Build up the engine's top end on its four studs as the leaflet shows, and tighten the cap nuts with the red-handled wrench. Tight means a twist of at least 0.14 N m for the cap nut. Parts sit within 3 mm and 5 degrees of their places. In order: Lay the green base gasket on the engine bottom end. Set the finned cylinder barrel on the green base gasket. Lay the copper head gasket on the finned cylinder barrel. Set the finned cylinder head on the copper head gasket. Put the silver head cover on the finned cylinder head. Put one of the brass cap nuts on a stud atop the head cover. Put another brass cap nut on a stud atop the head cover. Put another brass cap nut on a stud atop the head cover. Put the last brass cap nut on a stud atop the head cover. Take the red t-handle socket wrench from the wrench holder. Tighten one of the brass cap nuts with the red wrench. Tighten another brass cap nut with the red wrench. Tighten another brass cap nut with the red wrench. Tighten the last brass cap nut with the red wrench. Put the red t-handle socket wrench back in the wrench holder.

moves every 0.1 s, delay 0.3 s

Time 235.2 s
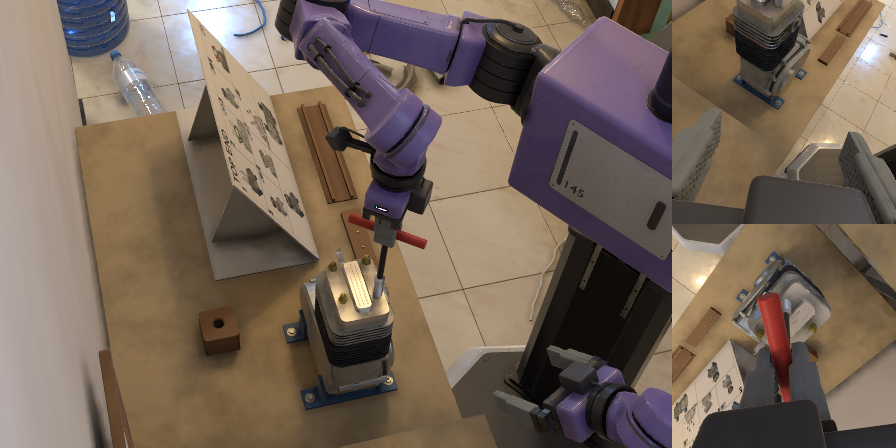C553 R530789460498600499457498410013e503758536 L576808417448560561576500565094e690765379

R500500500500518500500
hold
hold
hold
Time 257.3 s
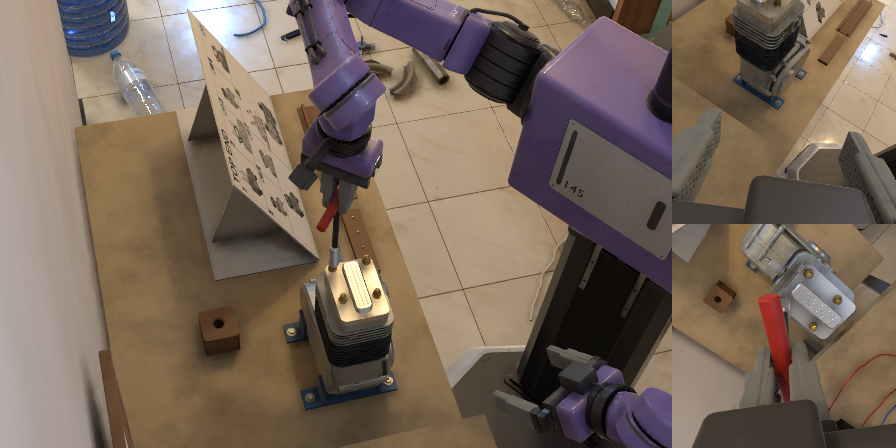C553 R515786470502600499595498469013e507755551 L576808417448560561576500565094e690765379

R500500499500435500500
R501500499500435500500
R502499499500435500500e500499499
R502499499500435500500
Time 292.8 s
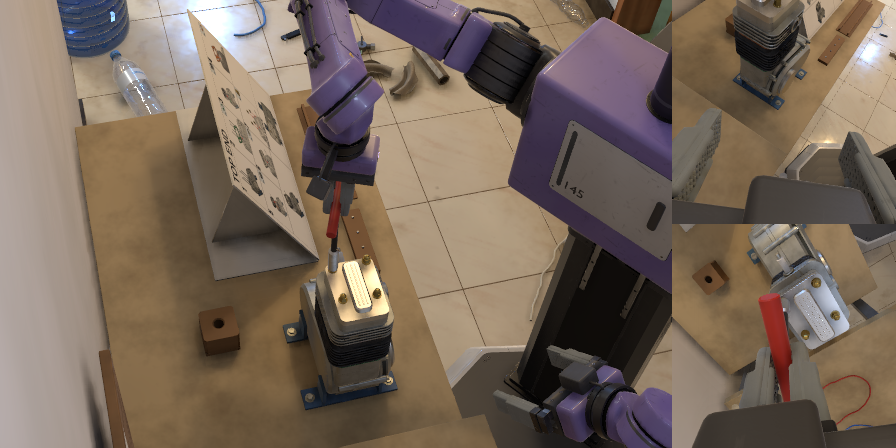C553 R514789470502600499599498488013e508754552 L576808417448560561576500565094e690765379

hold
hold
R500500500500508500500
R501500500500515500500
R501499501500521500500
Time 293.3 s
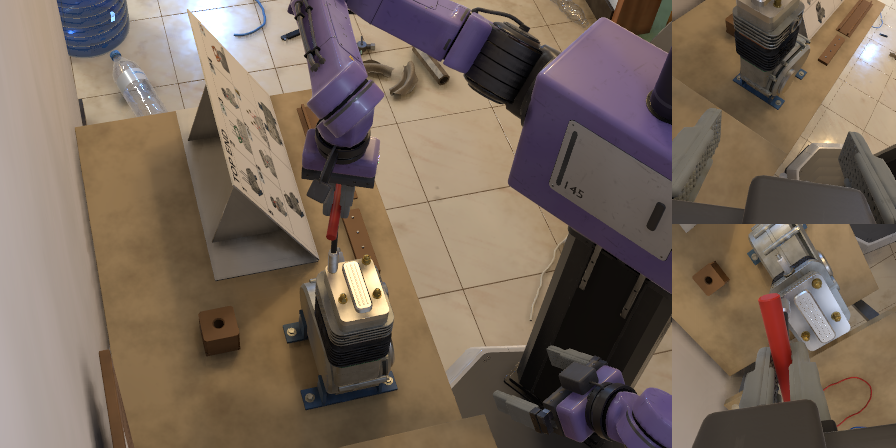C553 R515789470502600499599498488013e508754552 L576808417448560561576500565094e690765379

R501499501500523500500
R501499501500524499500
R502499500500525499500
R502499501501525500500
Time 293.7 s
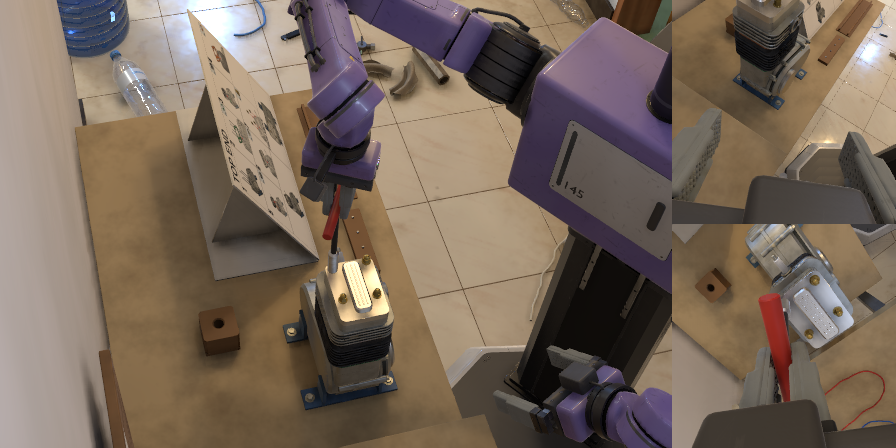C553 R515789470502600499596498472013e508754552 L576808417448560561576500565094e690765379

R502499501501525500500
R501499501501524500500
R501499501500524500500
R501499501500524500500
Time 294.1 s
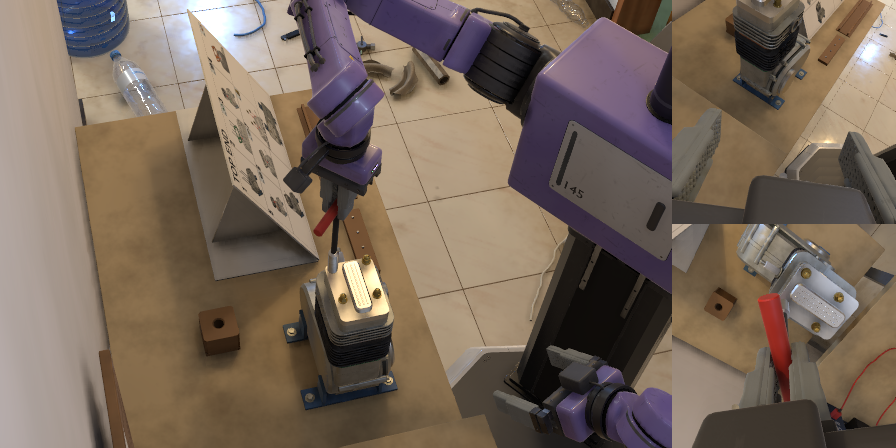C553 R515789470502600498584498446013e508755552 L576808417448560561576500565094e690765379

R501499501500525500500
R501499501501525500500
R501499500501523500500
R501499500501516500500
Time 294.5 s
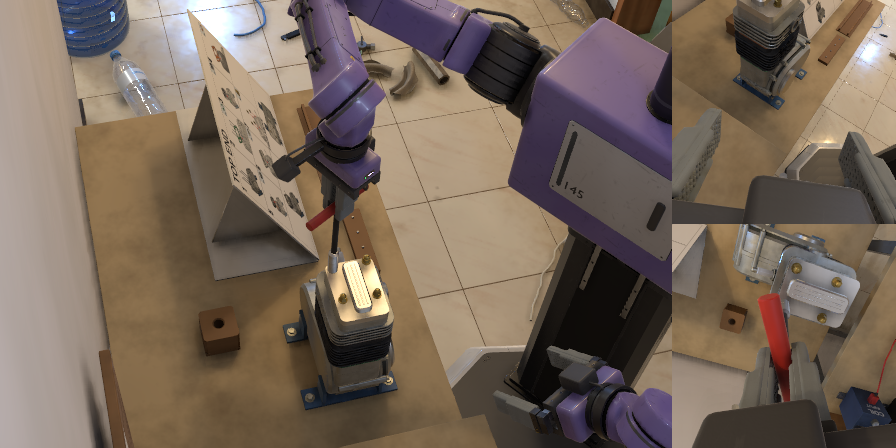C553 R514789470501600497566498425013e507755553 L576808417448560561576500565094e690765379

hold
hold
R501499501500502499500
hold
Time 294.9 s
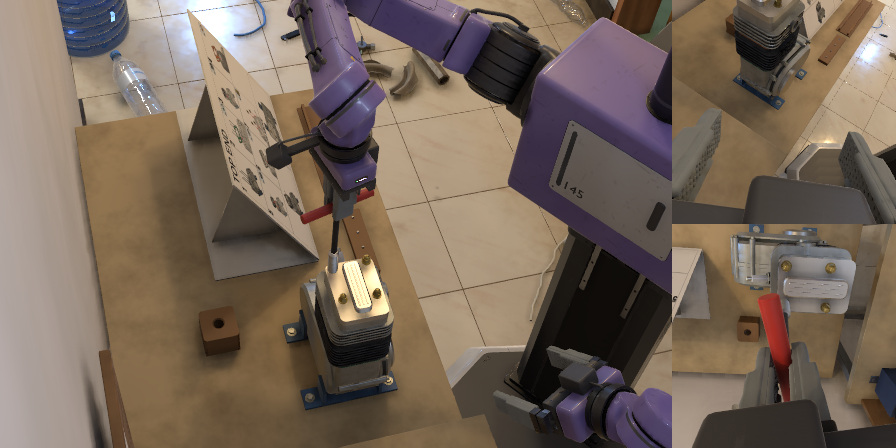C553 R514789470500600498547498412013e507755552 L576808417448560561576500565094e690765379

hold
hold
R501499500500508500500
R501499500501516500500
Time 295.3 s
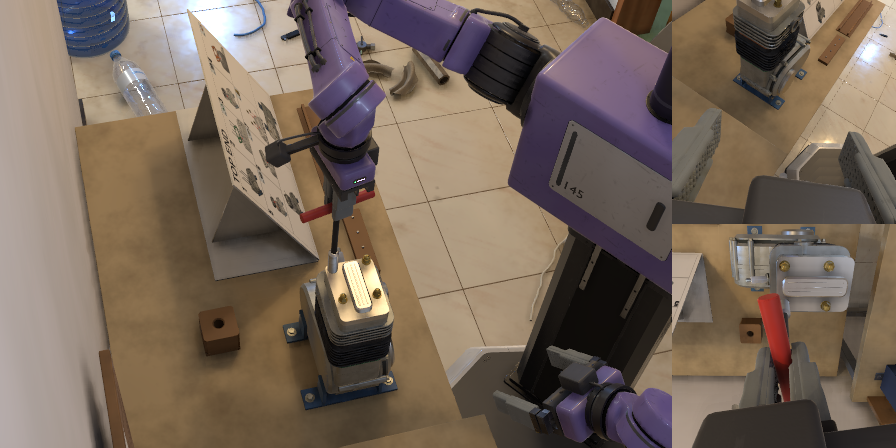C553 R514789470500600498546498411013e507755552 L576808417448560561576500565094e690765379

R501499500501522500500e498504498
R501499500500524500500
R500499500500525500500
R500499500500524500500
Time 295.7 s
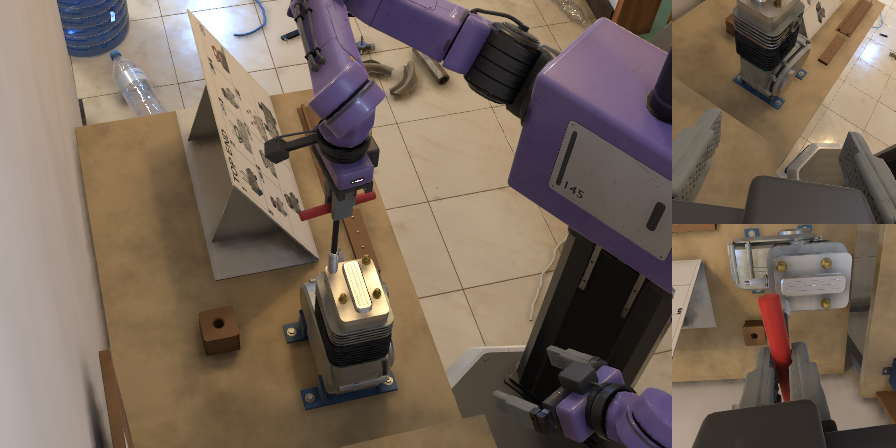C553 R514789470500600498534498406013e507755552 L576808417448560561576500565094e690765379

R500499500500517500500
hold
R500499500500504500500
hold
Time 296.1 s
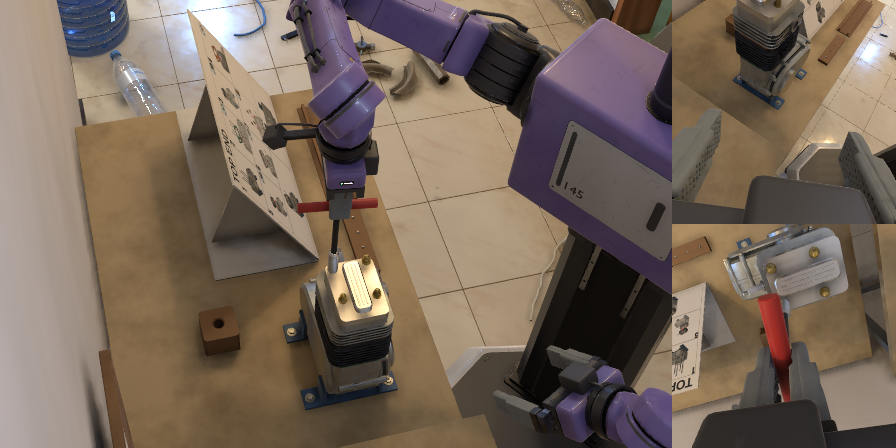C553 R514789470500600498508498400013e507756551 L576808417448560561576500565094e690765379

hold
hold
R501499500500509500500
R501499500500516500500
R501499500500522500500
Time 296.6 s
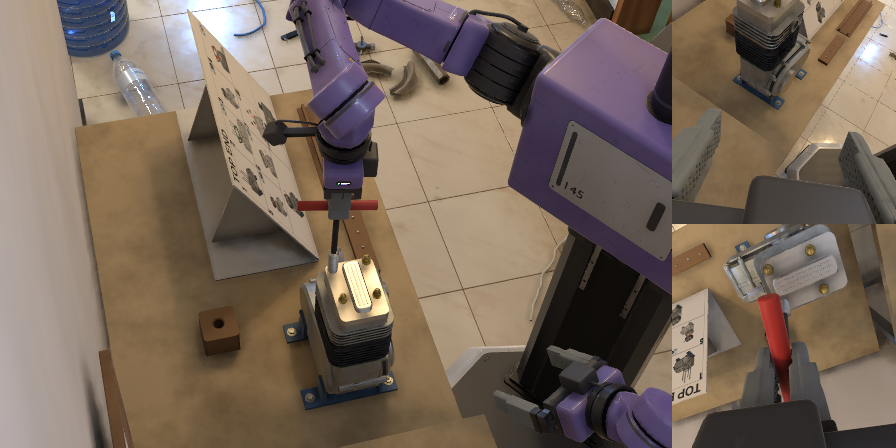C553 R514789470500600498506498400013e507756551 L576808417448560561576500565094e690765379

R501499500500524500500
R501500500500525500500
R501500500500525500500
R501500500500520500507
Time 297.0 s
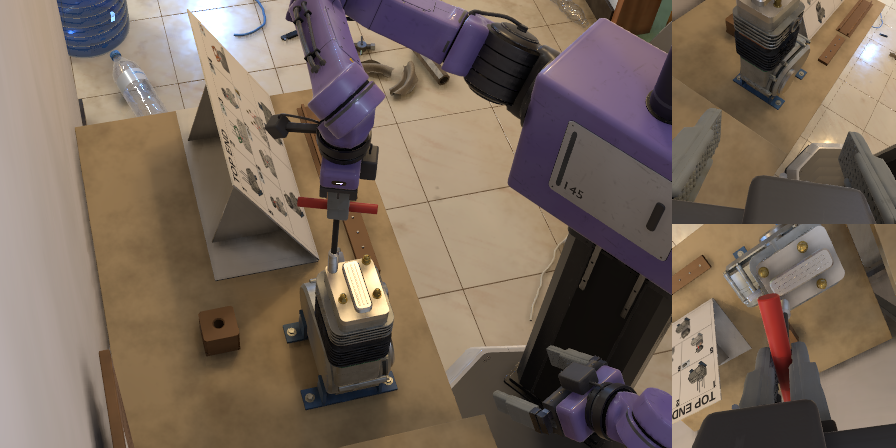C553 R514789470499600498486498401014e507757551 L576808417448560561576500565094e690765379

R500500500500514500507
R500500500500508500507
hold
R500500500500504500507
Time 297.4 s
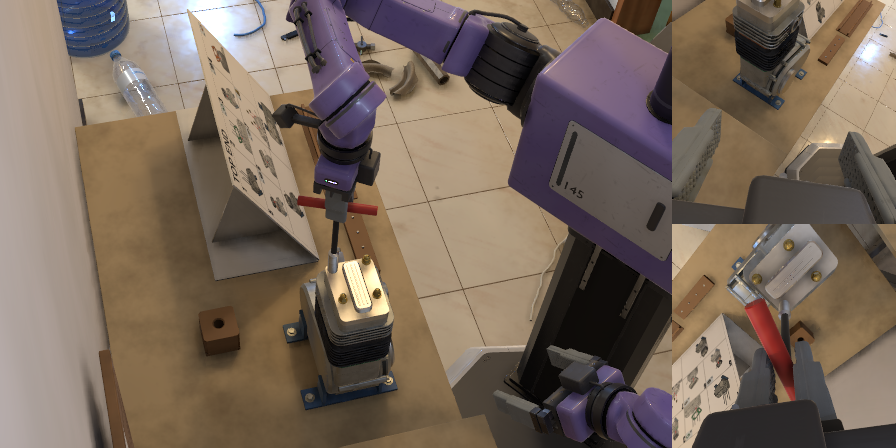C553 R514789470499600498467498406019e507757551 L576808417448560561576500565094e690765379

hold
hold
hold
R500500500500496500500
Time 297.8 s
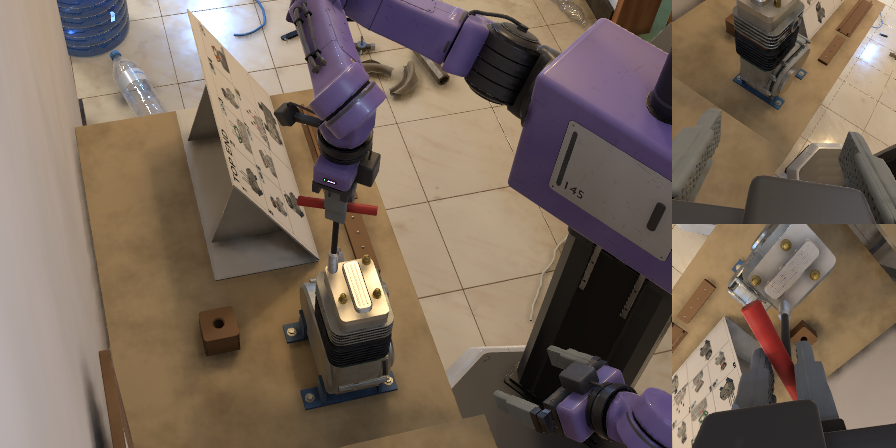C553 R514789470499600498465498406020e507757551 L576808417448560561576500565094e690765379

R500500501500490500500
R500500500500484500500
R501500500500482500507
R501500500500481500507
R501500500500482500507
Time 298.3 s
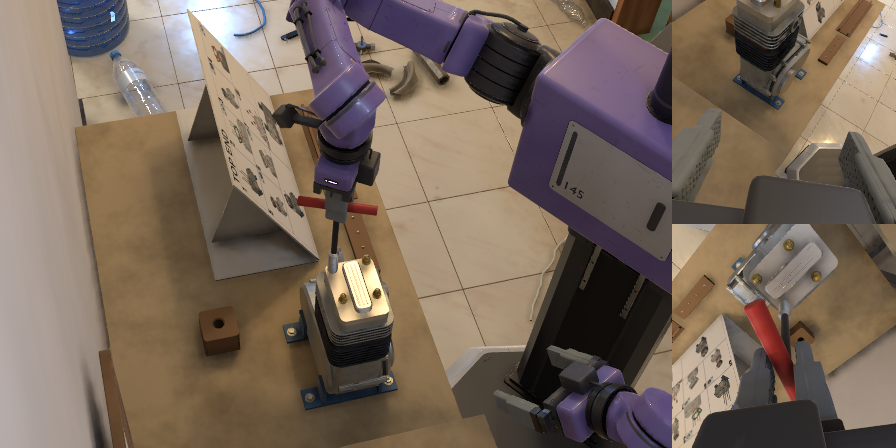C553 R514789470499600498474498403018e507757551 L576808417448560561576500565094e690765379

R501500500500487500507
R500498501500492500507
R500493501
R499487501
